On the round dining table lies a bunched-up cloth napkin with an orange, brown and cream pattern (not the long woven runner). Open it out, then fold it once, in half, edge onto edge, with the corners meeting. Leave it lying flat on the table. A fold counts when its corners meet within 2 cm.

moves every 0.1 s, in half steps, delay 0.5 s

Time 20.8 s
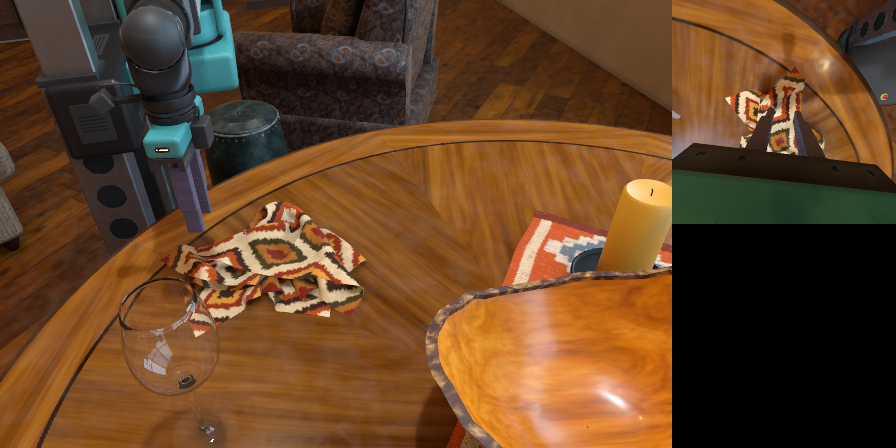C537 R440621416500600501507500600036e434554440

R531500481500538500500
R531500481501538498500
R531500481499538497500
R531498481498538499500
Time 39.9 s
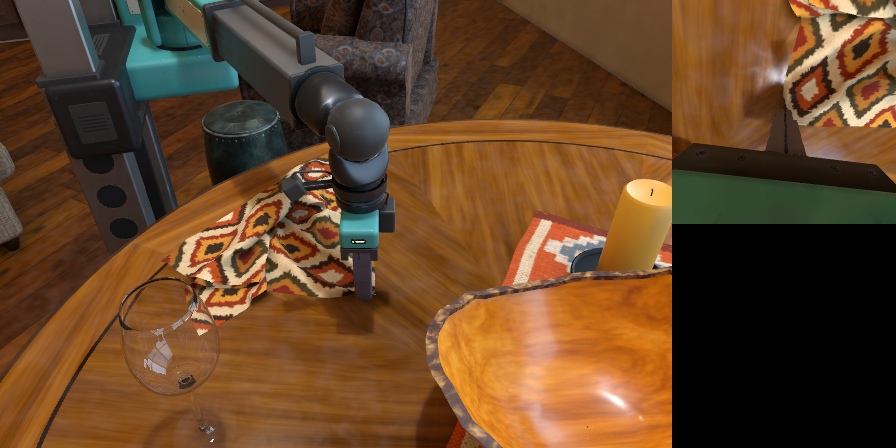C537 R500644396501600503508497600002e488573416

R583456539500468500500
R588476544500464500500
R589490542501462498500
R589498546501464498500
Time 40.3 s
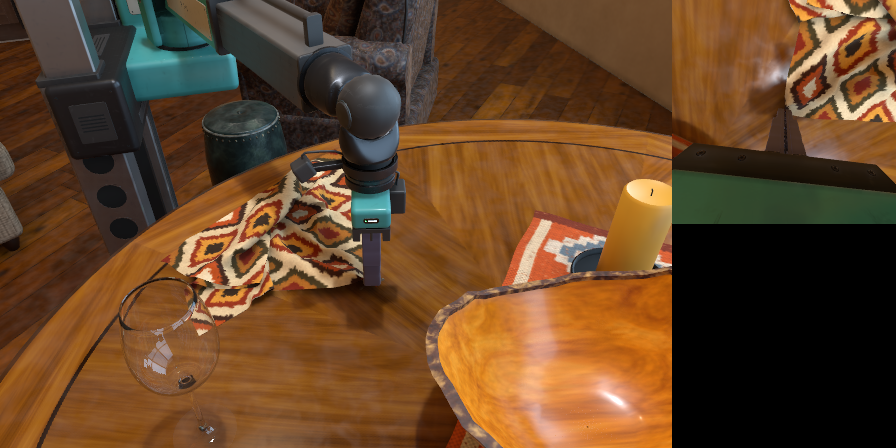C537 R505636398500600500502500600002e493566419

R588500548500464500500
R587500550500464500500
R584502551501462498500
R584510553501462498500
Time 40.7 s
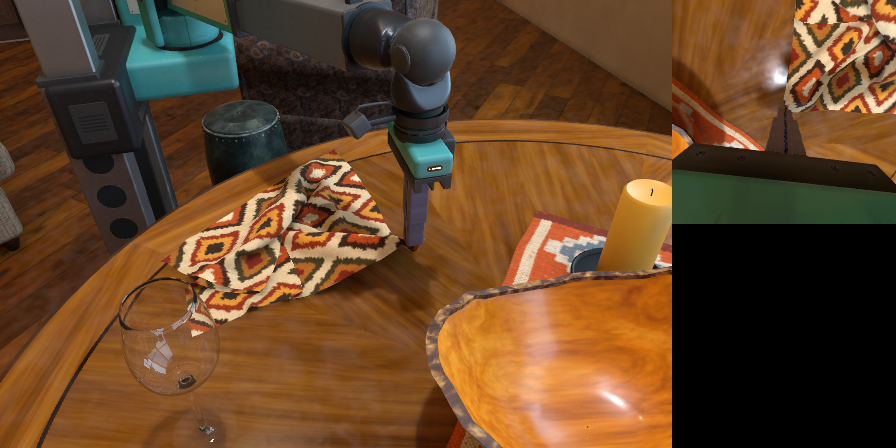C537 R522625405500600499479501598002e508557426

R583520554500464500500
R577536552500466500500
R568548548501470498500
R551550537501478498500
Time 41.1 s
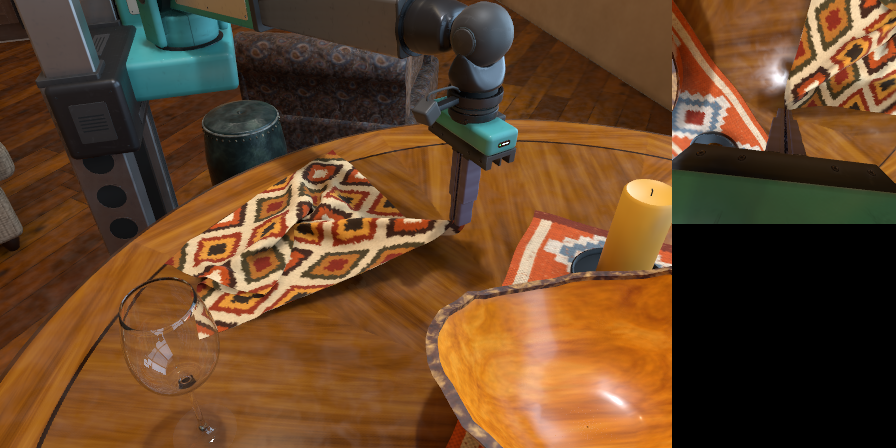C537 R540625415500600499453500588002e524557435

R535538525500484500500
R516522512
hold
hold
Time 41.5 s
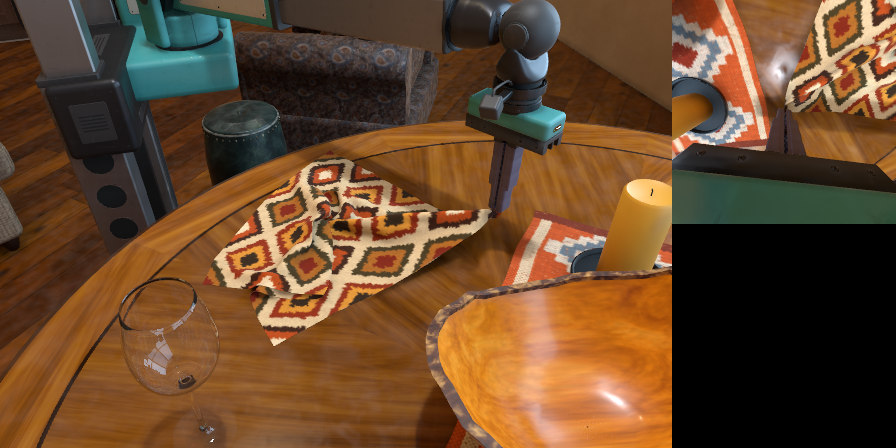C537 R558629427500600500431500573002e540561444

hold
hold
R494508499
R488516497500498500534
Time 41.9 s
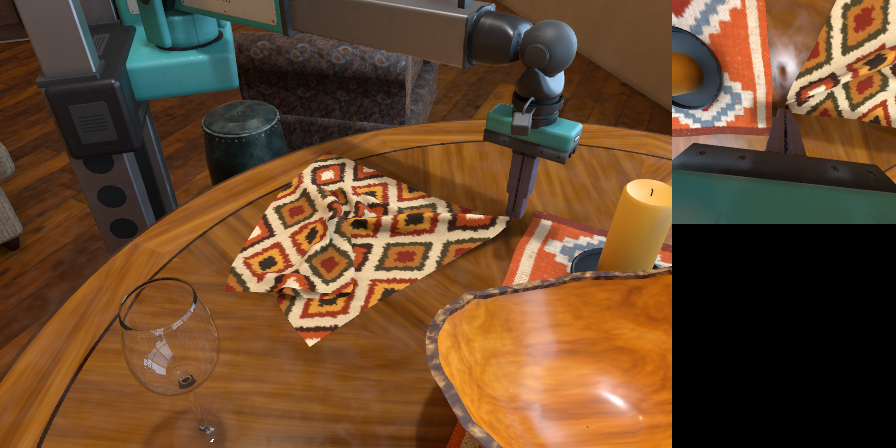C537 R566638432500600500423500563002e547568449

R490514498
hold
hold
hold
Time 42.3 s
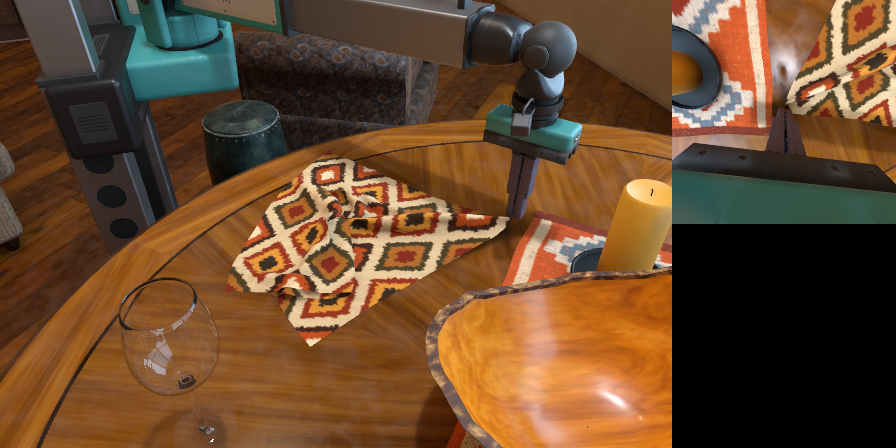C537 R566638432500600500423500564002e547568449

hold
R500494500
R500472500
R494448495
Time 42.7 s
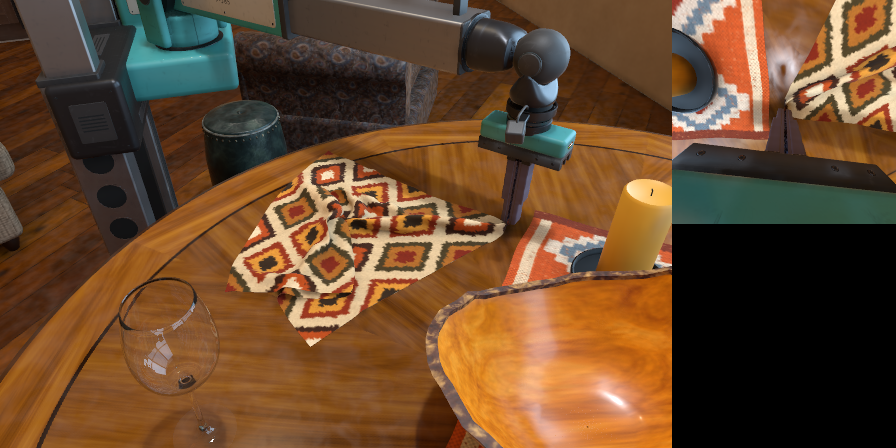C537 R564640432500600500422500563012e545570449

R473432483500502500500
R449434467500504500500
R430452452500506500500
R418476444500508500500
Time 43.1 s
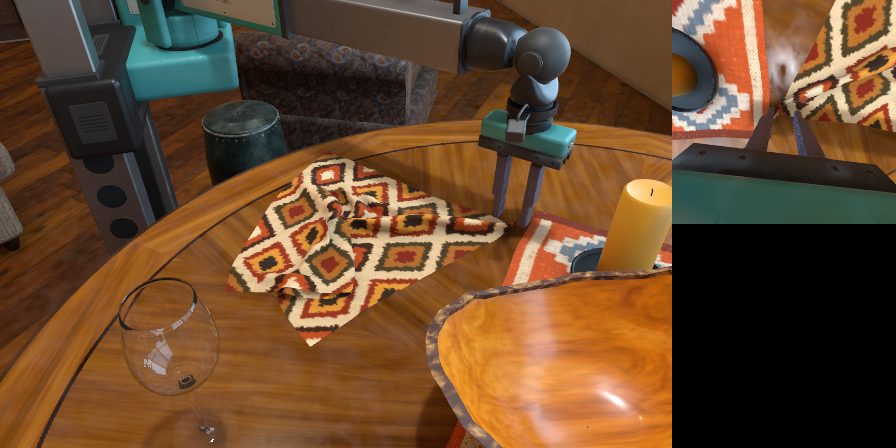C537 R564639432500600500422500563036e545570449

R412492439500508500500
R411498440500506500500
R411500440500506500500
R412500439500508500500
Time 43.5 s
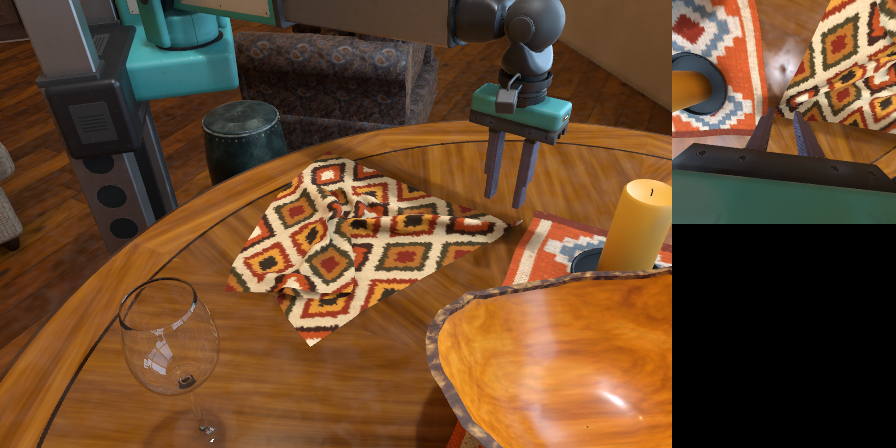C537 R557626427500600500424500564036e540559446

R412500439499508502500
R411502440499508502500
R411502440499506502500
R412500439500506500500
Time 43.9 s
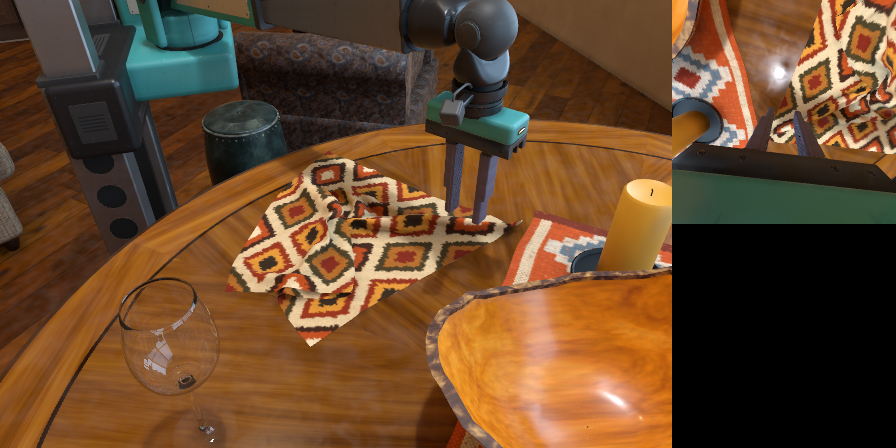C537 R538624415501600500427501568036e524556435

R412504439500506500500
R413510441500508500500
R418524444499506502500
R426536450499504502500
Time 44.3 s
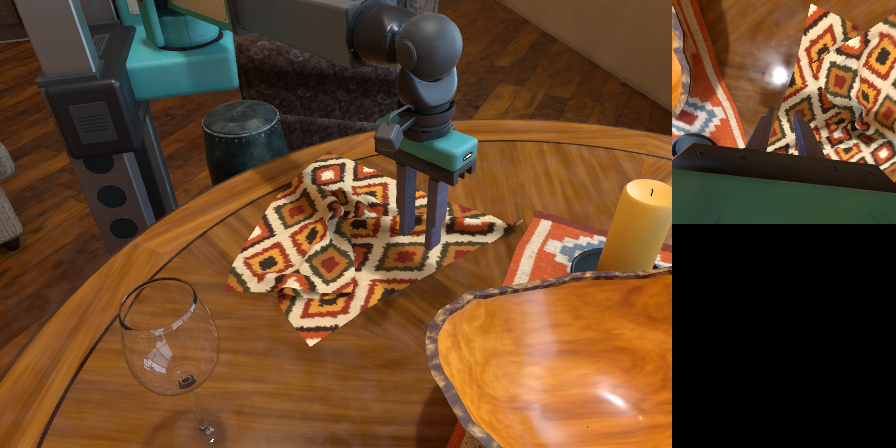C537 R519624401501600500431500573036e507556424

R445540461
R464538474
R484524488
hold
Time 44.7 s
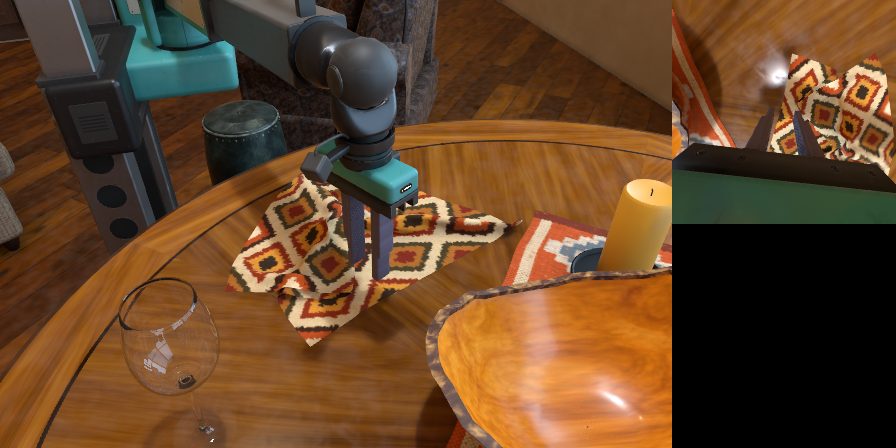C537 R500626389501600500435500576036e490557412

hold
hold
hold
R485512489502502501500
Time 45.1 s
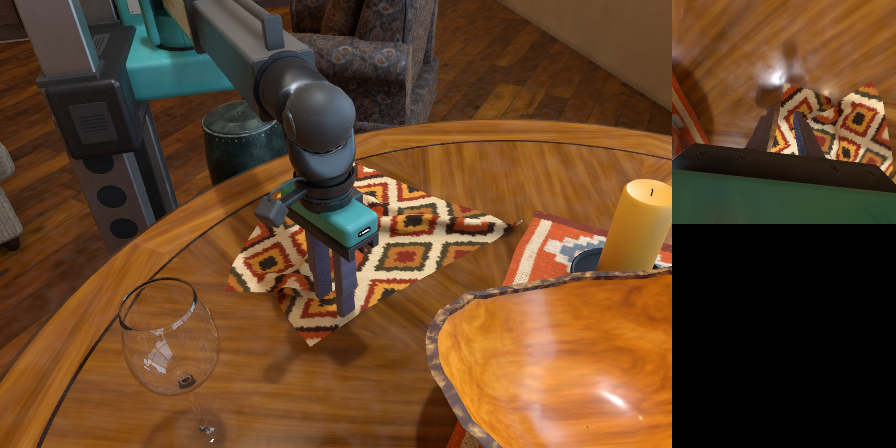C537 R490634381500600500436500576036e480564404

R473526478503502504500
R471536477
R479538483502500501500
R487534490
R495528496
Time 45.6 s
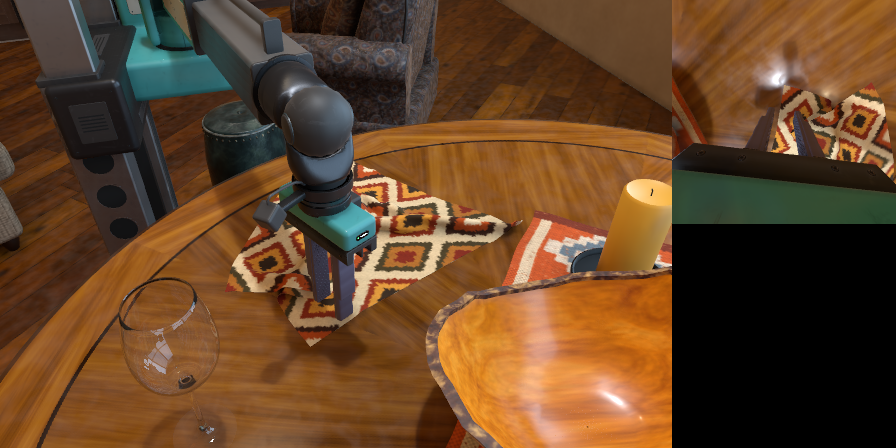C537 R489634381500600500436500577036e479565404

R500516500
hold
hold
hold
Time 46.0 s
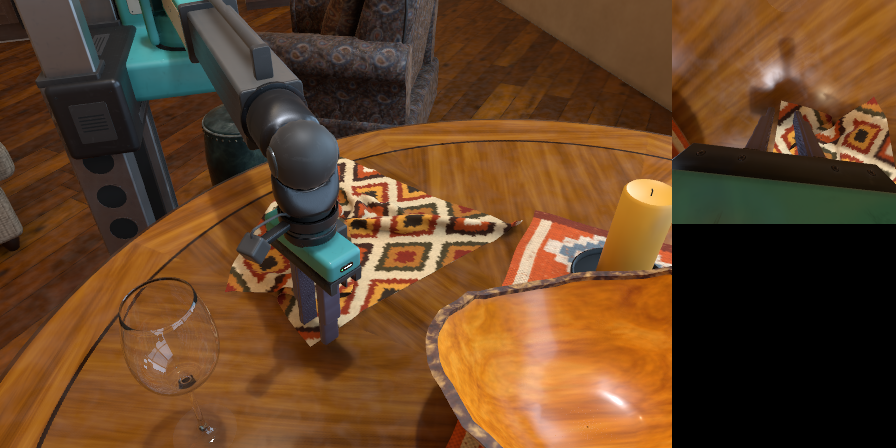C537 R484642377499600502436498577036e476571399

R502506501502500501495
hold
hold
hold
R499506502500500500495
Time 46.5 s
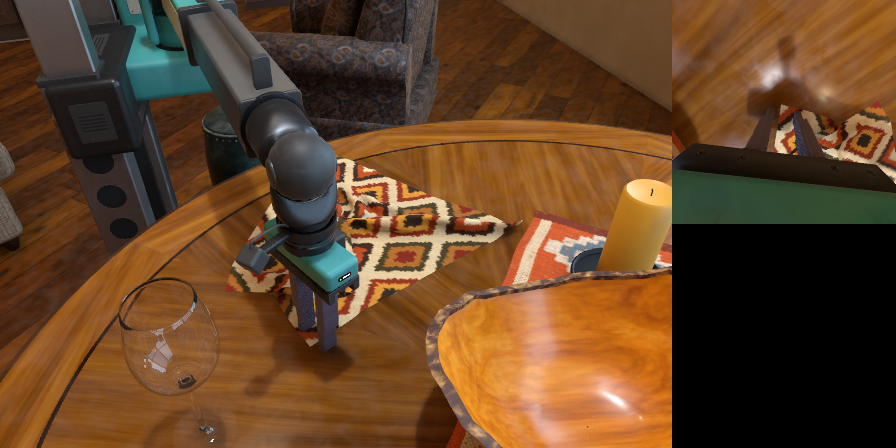C537 R483644376499600502436498577036e475573398

hold
R500508500500500500495
hold
R503508499500500500495
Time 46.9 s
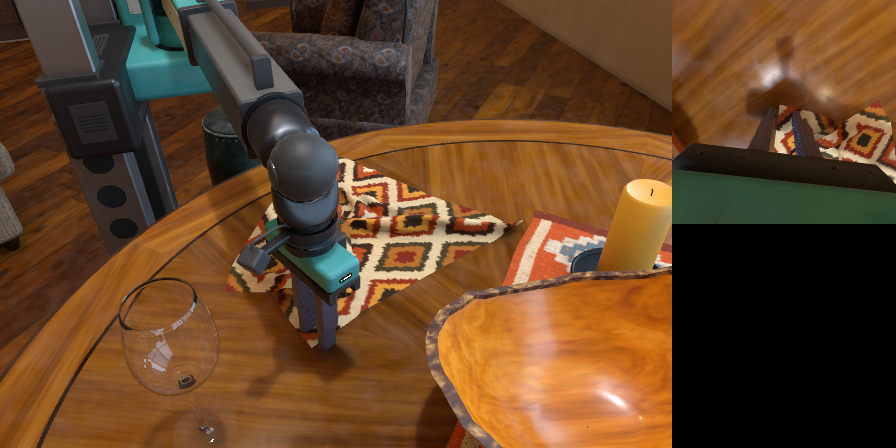C537 R484644376498600502436497577031e476573398

hold
R503508499500500500495
hold
R500508500500500500497
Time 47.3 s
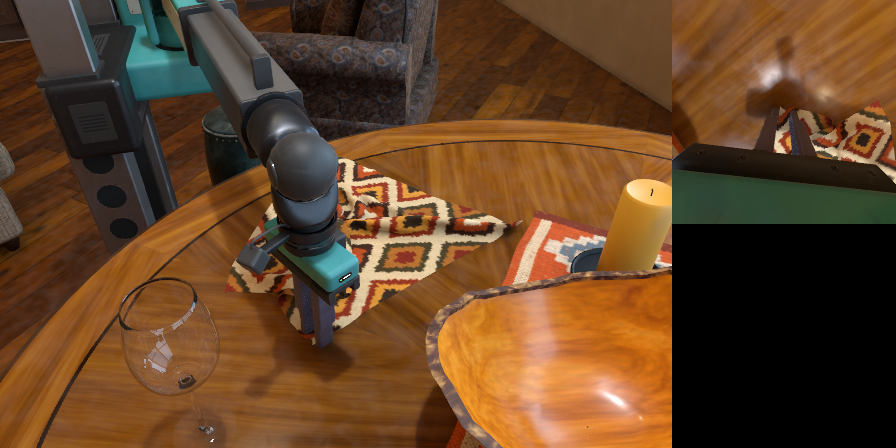C537 R483644377498600502436497577021e476573398

hold
R501508498500500500497
hold
R503508499498500499497
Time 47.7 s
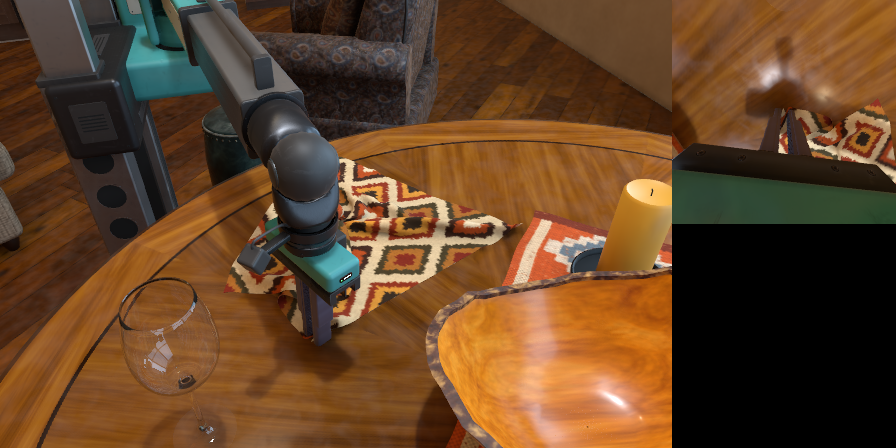C537 R483644377498600503436497577012e476573398

hold
hold
R500508500500498500505
hold
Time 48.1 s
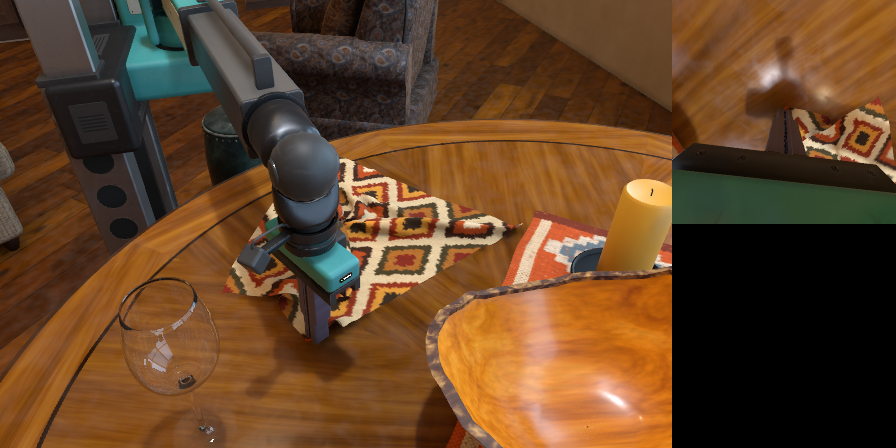C537 R483644377498600503436496577002e476573398

hold
hold
hold
hold
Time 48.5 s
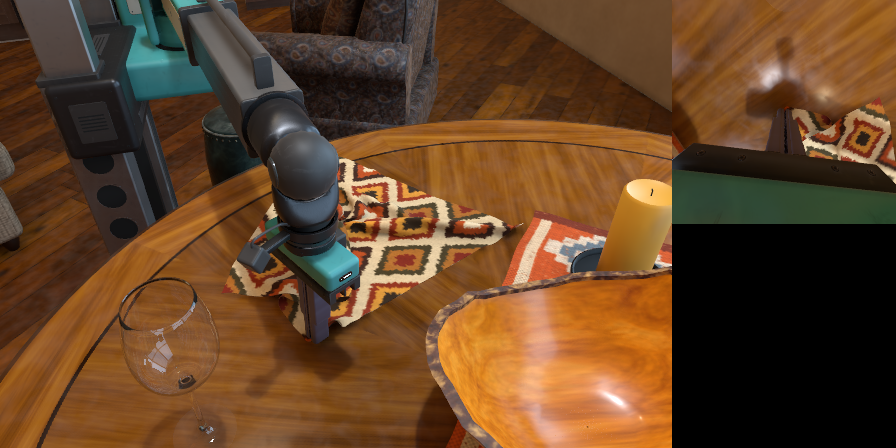C537 R483644377498600502436497577002e476573398

R503480493499500497500
R508450484497500496500
R511418472497498496500
R516408461495496497500
R524434440486492496500
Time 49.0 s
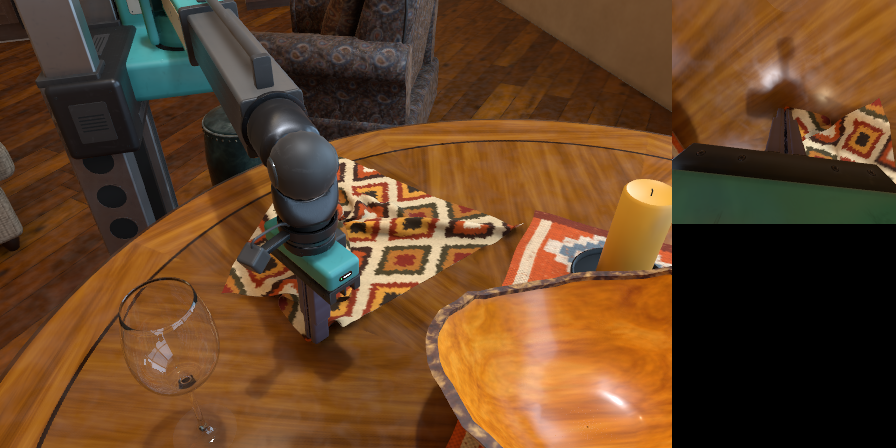C537 R483644377498600502436497577002e476573398

R530472423477490492500
R531522420472492489500
R527558429472492489500
R521566446477494492500
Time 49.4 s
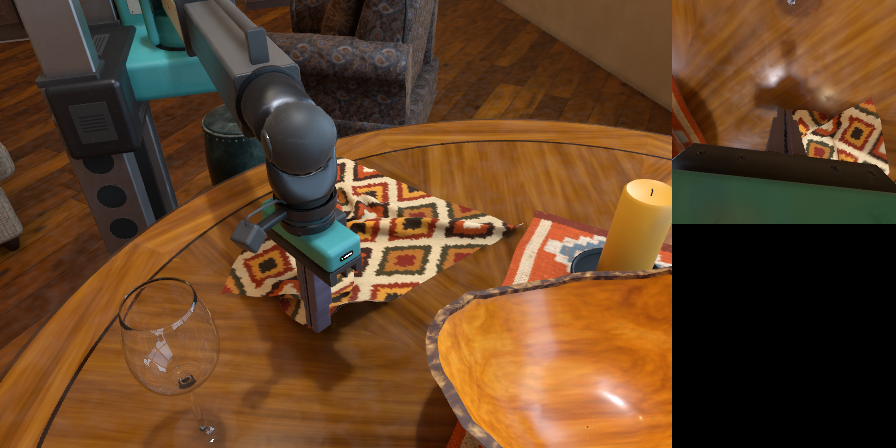C537 R485631372500600500435500576002e476565396

R514552465483496494500
R508530484490498498500
hold
hold
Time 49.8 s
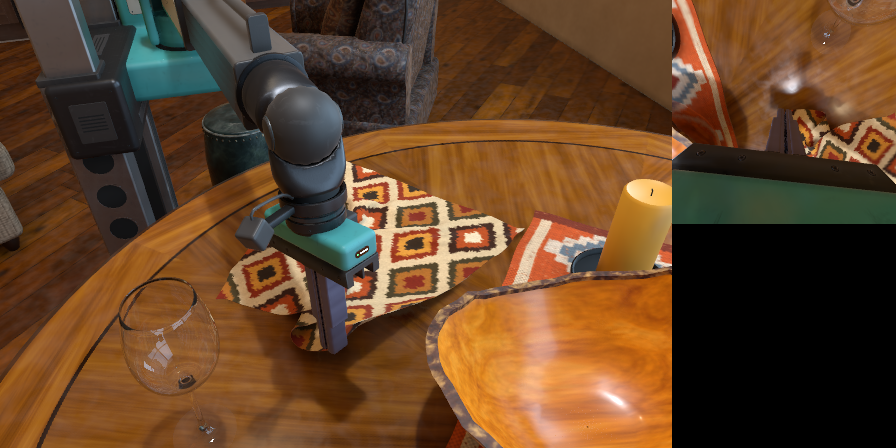C537 R491629357506599485431515571002e477559391

hold
R502506501
R501512503500500500534
R501510503
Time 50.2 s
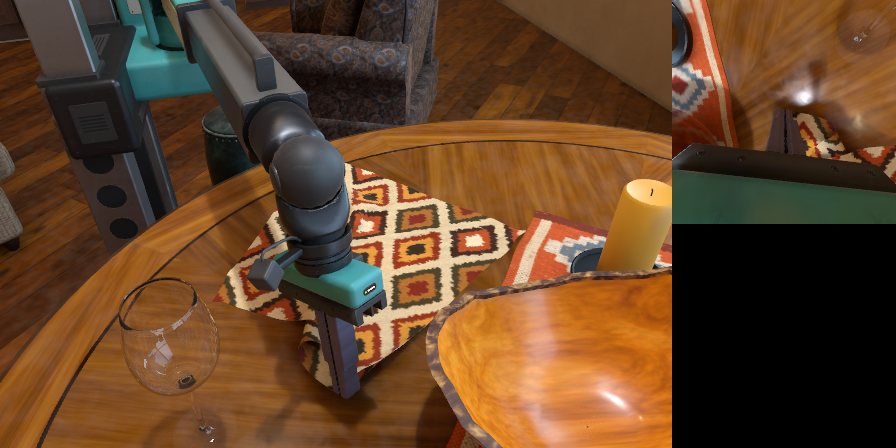C537 R493638350510596475430524567002e477571391

hold
hold
hold
hold
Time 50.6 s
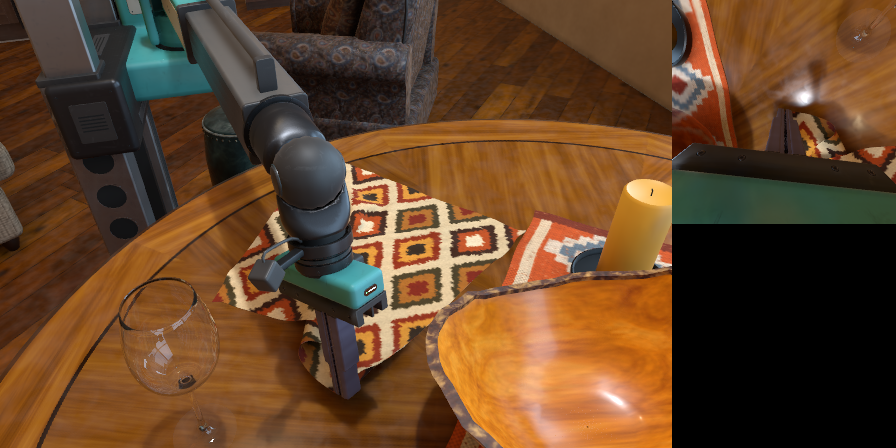C537 R494639350510596475430524567002e478571391

R500496500
R500472500
R496444505503504499500
R484430519509514500500
